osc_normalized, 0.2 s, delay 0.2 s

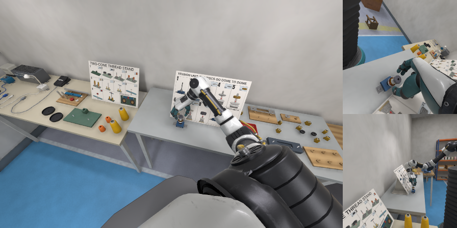R 433 -348 97, 0 0 -100, 29 96 0, 43, tips 15 18 124, 24 76 126, 6 76 125, -10 40 64, -22 40 58. Base. Head -32 50. Camera 57 -46 688, 54 -34 -77, -53 -85 0

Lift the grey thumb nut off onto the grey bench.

[0.000, -0.005, -0.004, -0.004, -0.002, -0.426, 0.10, 0.000, 0.000, 0.000, 0.000, 0.000, 0.000, 0.000, 0.000, 0.000, 0.000, 0.000, 0.000, 0.006, -0.001, 0.007, 0.000, 0.000, 0.000, 0.000, 0.000]
